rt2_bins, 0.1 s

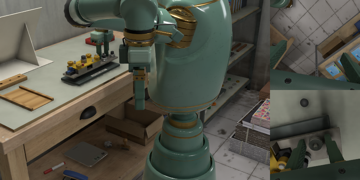R 361 -250 66, 1 0 -100, -57 -82 0, 38. L 184 578 276, 0 0 -100, 0 100 0, 110. Base. Camera 181 1317 638, 2 -90 -43, -100 -1 -1

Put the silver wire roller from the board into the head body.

0 128 128 128 128 128 128 170 128 128 128 128 128 128 0 128 128 128
